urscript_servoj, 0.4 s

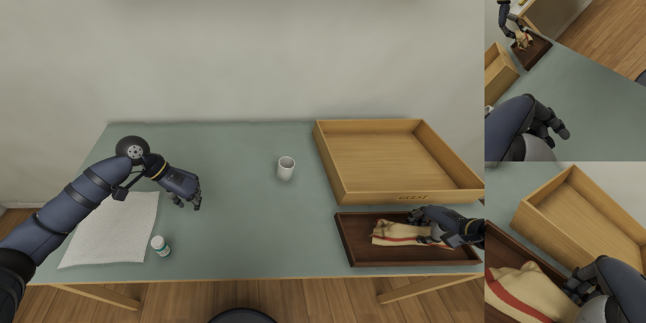R joints -2 107 -51 113 -1 -9 101, 368 -497 97, 0 0 -100, 100 2 0, 26, tips 15 26 124, 21 68 126, 4 66 125, -13 63 122, -28 64 109. L joints 34 42 -39 103 -94 86 119, 434 158 127, 0 0 -100, 22 98 0, 17, tips 15 -24 124, 15 -69 126, 6 -44 74, -10 -41 66, -21 -39 60. Torso joints 805. Base. Head 0 49. Camera 128 -1 674, 66 0 -75, 0 -100 0
servoj([-0.0278, 1.8618, -0.8824, 1.9704, -0.0203, -0.1639, 1.7598]) # right
rq_move(185) # right
set_thumb([0.015, 0.026, 0.124]) # right
set_index([0.021, 0.068, 0.126]) # right
set_middle([0.004, 0.066, 0.125]) # right
set_ring([-0.013, 0.063, 0.122]) # right
set_little([-0.028, 0.064, 0.109]) # right
servoj([0.5866, 0.7297, -0.6735, 1.8060, -1.6367, 1.4956, 2.0697]) # left
rq_move(209) # left
set_thumb([0.015, -0.024, 0.124]) # left
set_index([0.015, -0.069, 0.126]) # left
set_middle([0.006, -0.044, 0.074]) # left
set_ring([-0.010, -0.041, 0.066]) # left
set_little([-0.021, -0.039, 0.060]) # left
set_torso([0.805])
set_base([0.000, 0.000, 0.0000])
set_head([-0.0006, 0.8500])

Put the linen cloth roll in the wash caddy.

servoj([-0.0081, 1.8571, -0.9040, 1.9468, -0.0312, -0.1341, 1.7603]) # right
rq_move(225) # right
set_thumb([0.015, 0.034, 0.123]) # right
set_index([0.021, 0.062, 0.124]) # right
set_middle([0.004, 0.065, 0.125]) # right
set_ring([-0.012, 0.062, 0.121]) # right
rq_move(208) # left
set_index([0.015, -0.070, 0.126]) # left
set_base([0.000, 0.000, -0.0002])
